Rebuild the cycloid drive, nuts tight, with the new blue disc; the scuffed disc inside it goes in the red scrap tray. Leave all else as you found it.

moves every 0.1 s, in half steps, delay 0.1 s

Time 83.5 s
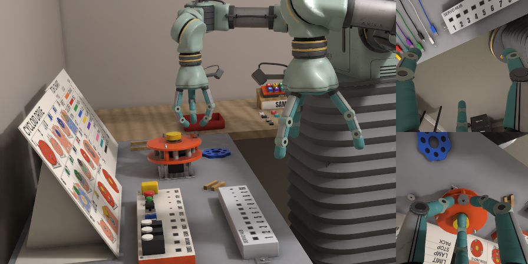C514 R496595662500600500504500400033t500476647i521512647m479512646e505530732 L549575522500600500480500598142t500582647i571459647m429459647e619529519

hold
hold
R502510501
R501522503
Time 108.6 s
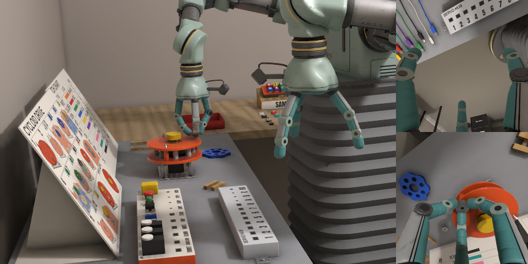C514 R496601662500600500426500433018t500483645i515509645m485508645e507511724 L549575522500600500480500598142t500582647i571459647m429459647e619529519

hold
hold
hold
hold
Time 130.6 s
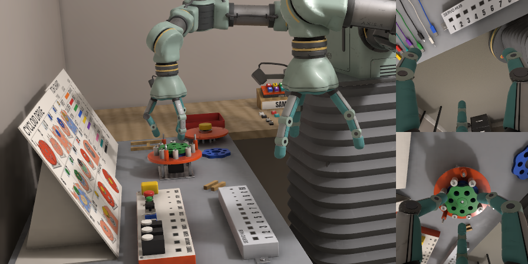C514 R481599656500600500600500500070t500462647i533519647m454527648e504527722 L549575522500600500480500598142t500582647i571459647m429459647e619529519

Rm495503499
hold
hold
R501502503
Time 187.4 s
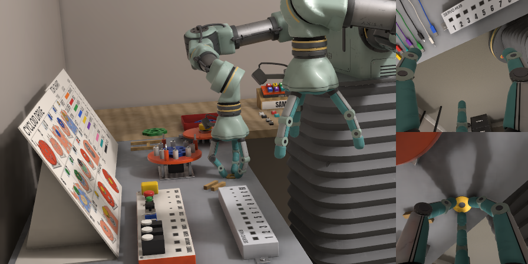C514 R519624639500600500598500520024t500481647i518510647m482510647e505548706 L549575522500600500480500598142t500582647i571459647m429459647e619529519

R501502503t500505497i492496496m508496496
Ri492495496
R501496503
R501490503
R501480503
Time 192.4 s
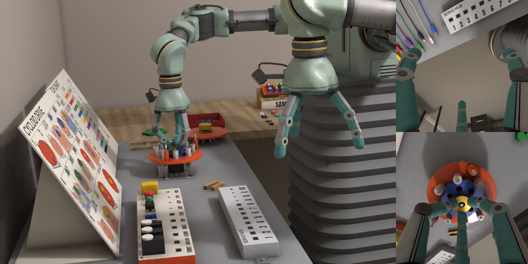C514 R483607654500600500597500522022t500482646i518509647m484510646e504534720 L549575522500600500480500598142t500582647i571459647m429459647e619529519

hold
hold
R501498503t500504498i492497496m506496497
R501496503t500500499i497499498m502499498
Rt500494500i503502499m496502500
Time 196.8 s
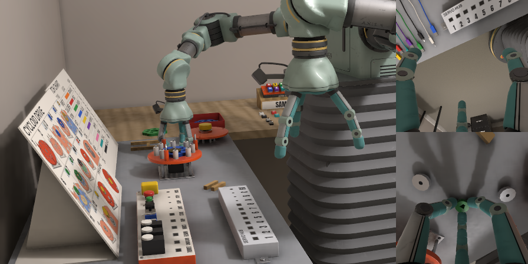C514 R483624696500600500597500522022t500481647i516509647m483510647e513542756 L549575522500600500480500598142t500582647i571459647m429459647e619529519

R502490501
R502482501
R502474501
R503474504
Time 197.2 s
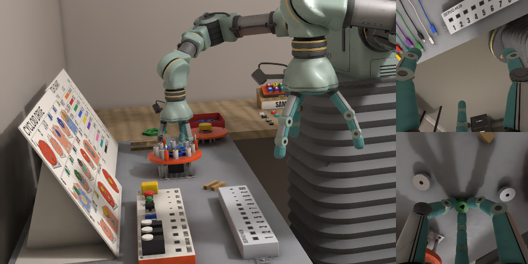C514 R483623696500600500597500522022t500481646i516509646m483509646e513542756 L549575522500600500480500598142t500582647i571459647m429459647e619529519

hold
hold
hold
hold
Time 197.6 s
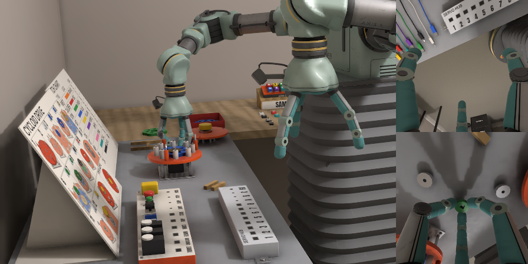C514 R483620696500600500597500522022t500481646i516509646m483509646e513540757 L549575522500600500480500598142t500582647i571459647m429459647e619529519

R502454501
R500412500
R501376489
R500370473
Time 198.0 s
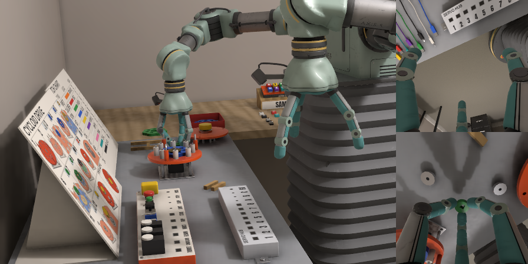C514 R483615696500600500597500522022t500481646i516509646m483509646e513537757 L549575522500600500480500598142t500582647i571459647m429459647e619529519

R502392438
R500422403
R500456377
R498480362
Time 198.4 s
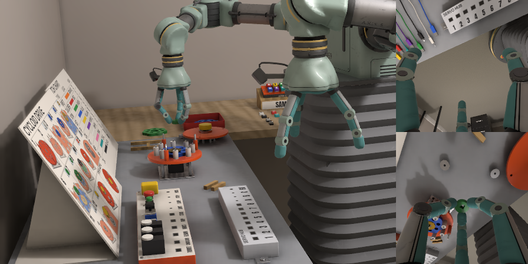C514 R483597688500600500597500522022t500481646i516509646m483509646e511527752 L549575522500600500480500598142t500582647i571459647m429459647e619529519

R498494358
R498506362
R500526386
R502544413i495497498
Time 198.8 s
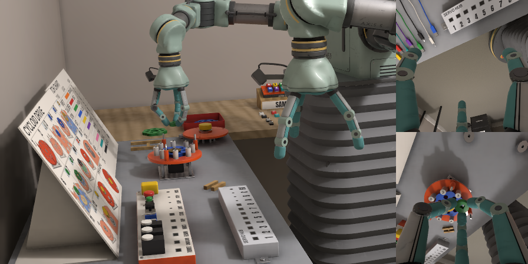C514 R482595665500600500597500522022t500481646i516509646m483509646e505526732 L549575522500600500480500598142t500582647i571459647m429459647e619529519

R501548449
R503544477
hold
R502514501
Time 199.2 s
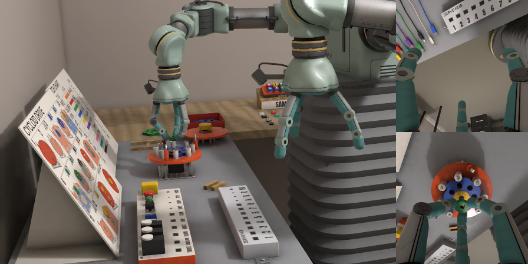C514 R482602654500600500597500522022t500481646i517509646m484509646e504531721 L549575522500600500480500598142t500582647i571459647m429459647e619529519

R502502501
hold
hold
hold
R501502503500502500500
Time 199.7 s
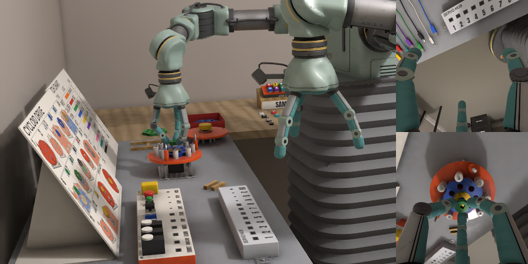C514 R482604654500600500597500522022t500481646i517509646m484509646e504533720 L549575522500600500480500598142t500582647i571459647m429459647e619529519

R501506503
R502512501
R502512501500502500500
hold
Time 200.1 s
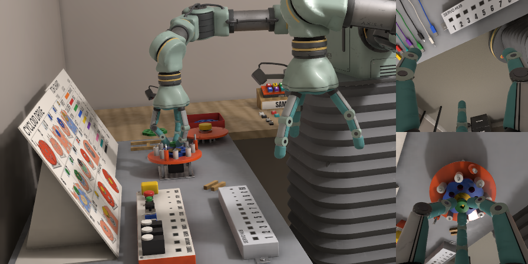C514 R482605654500600500598500522022t500481646i517509646m484509646e504533720 L549575522500600500480500598142t500582647i571459647m429459647e619529519

hold
hold
hold
hold
R503506504
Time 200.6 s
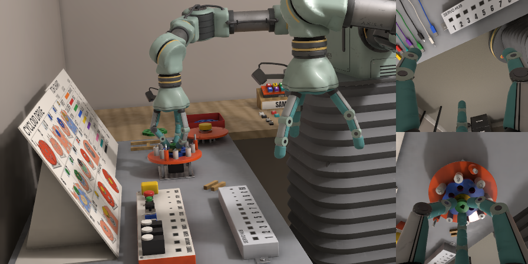C514 R482606654500600500598500521022t500481646i517509646m484509646e504534720 L549575522500600500480500598142t500582647i571459647m429459647e619529519

R503510504
R503510504
hold
R502500501
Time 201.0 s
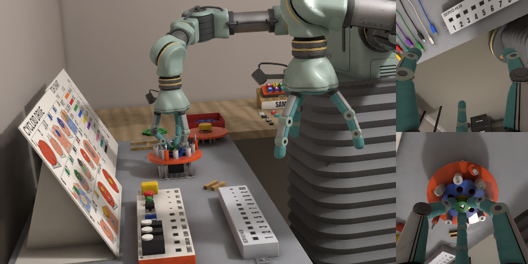C514 R482608654500600500598500521022t500481646i517509646m484509646e504535720 L549575522500600500480500598142t500582647i571459647m429459647e619529519

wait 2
Rm505496498
Rt500502499i497498499m502498499
R501496503t500499500i499500500m501500500
Rt500498500i501501500m499501500
R501494503t500497500i503502500m498502500
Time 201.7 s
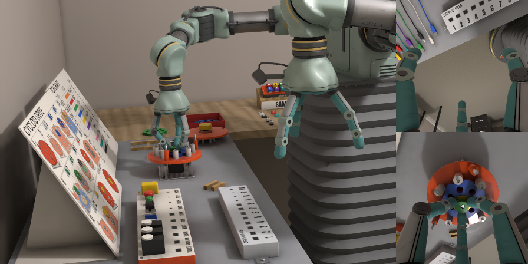C514 R482608654500600500598500521023t500480646i517509647m483510646e504535720 L549575522500600500480500598142t500582647i571459647m429459647e619529519

R501486503t500496500i504502500m496502500
R502472501t500492500i507504500m493504500
R500452518t500485500i514508500m486508500
R495432545500502500500t500486500i513508500m487508500
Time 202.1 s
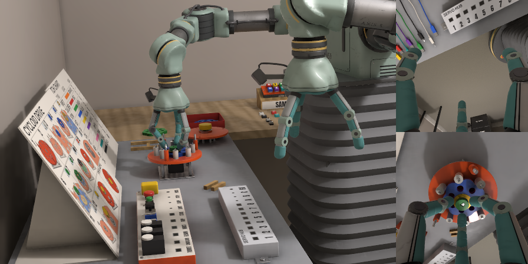C514 R482606654500600500598500521035t500474646i522512647m478513646e504534720 L549575522500600500480500598142t500582647i571459647m429459647e619529519

R489434580500504500500
R482450610500506500500m495503500
R478474632500506500500
R474488644500506500500
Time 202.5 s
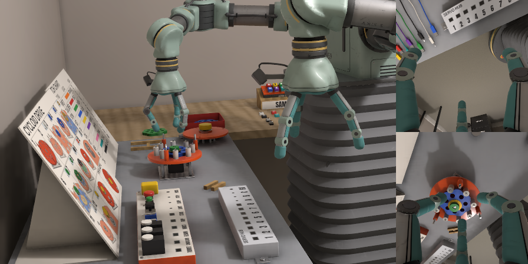C514 R480597666500600500598500519061t500462646i533519647m467519646e505528729 L549575522500600500480500598142t500582647i571459647m429459647e619529519

R475494646500506500500
R475496646500506500500
R475498646500508500500
R475498646
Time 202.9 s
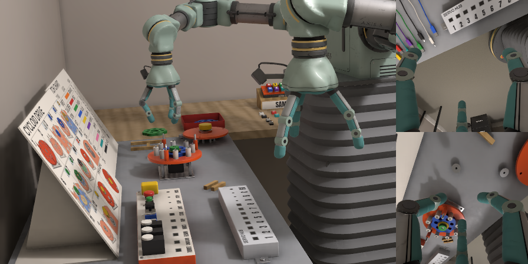C514 R475596689500600500599500515062t500462646i534519647m466520646e510527748 L549575522500600500480500598142t500582647i571459647m429459647e619529519

R474498648500506500500
R474498648500506500500
R476498649500508500500
R477498647
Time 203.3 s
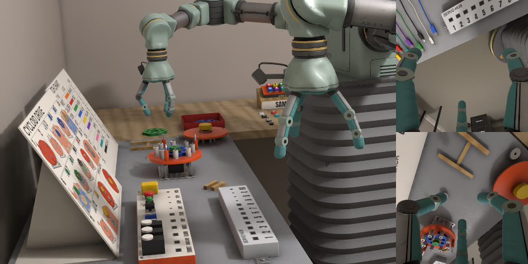C514 R471596712500600500599500512062t500461646i534519647m466520646e517527763 L549575522500600500480500598142t500582647i571459647m429459647e619529519

R475498646500506500500
R475498646502506501500
R475498646502506501500
R475498646502506501500
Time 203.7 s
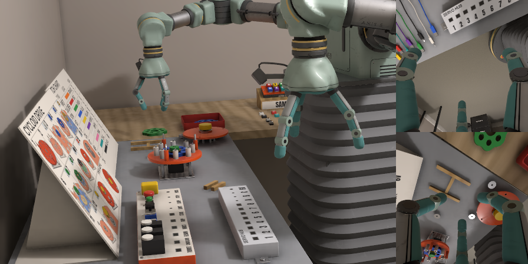C514 R466596736500600499600500508062t500461646i534519647m466520646e524527774 L549575522500600500480500598142t500582647i571459647m429459647e619529519

R475500646500506500500
R475502646500506500500
R477520637500506500500
R482552619502506501500
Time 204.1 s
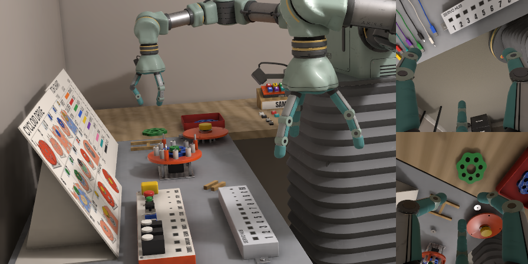C514 R462596759500600499600500505062t500461646i534519647m466520646e529528779 L549575522500600500480500598142t500582647i571459647m429459647e619529519

R486578589502506501500
R492594555502506501500
R496580525
R500552509
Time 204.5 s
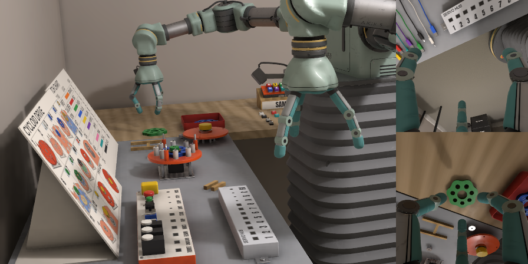C514 R459609773501600499600499502062t500461646i534519647m466520646e528534779 L549575522500600500480500598142t500582647i571459647m429459647e619529519

hold
hold
hold
R504498500
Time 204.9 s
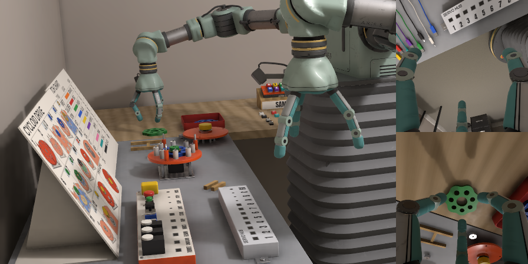C514 R459613773500600500600500501062t500461646i534519647m466520646e528538778 L549575522500600500480500598142t500582647i571459647m429459647e619529519

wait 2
Rt500501501i499500500m496502501
hold
Rm496502500
Rm496502500
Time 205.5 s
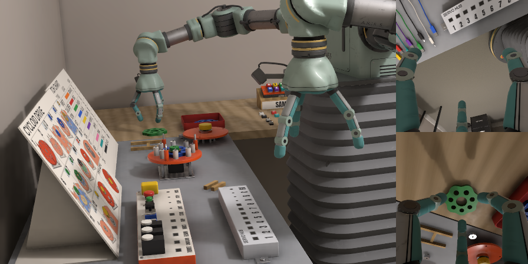C514 R459613773500600500600500501063t500462647i533519647m464521647e528538779 L549575522500600500480500598142t500582647i571459647m429459647e619529519

Rm496502500
Rm496502500
Rm496502500
Rm496503500
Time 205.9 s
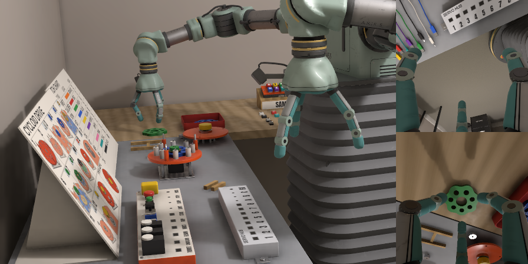C514 R459613773500600500600500501065t500462647i533519647m460523647e528538779 L549575522500600500480500598142t500582647i571459647m429459647e619529519

Rm496503500
Rm496503500
Rm496502500
Rm496502500
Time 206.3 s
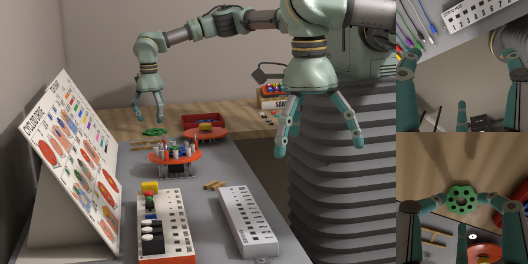C514 R459613773500600500600500501069t500462647i533519647m456526647e528538779 L549575522500600500480500598142t500582647i571459647m429459647e619529519

Rm496502500
Rm496502500
Rm496502500
Rm496502500
hold
Rm498501499
hold
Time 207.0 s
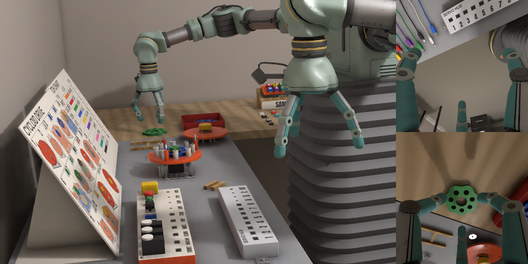C514 R459613773500600500600500501075t500462647i533519647m448530647e528538779 L549575522500600500480500598142t500582647i571459647m429459647e619529519

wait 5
R502508501500502500500
R500520500
R500530500
R501532498
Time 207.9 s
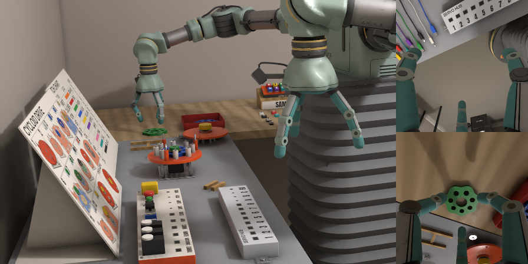C514 R459615773500600500600500501075t500462647i533519647m447531646e528538778 L549575522500600500480500598142t500582647i571459647m429459647e619529519

R503534499
R504532500
R502522501
R502512501
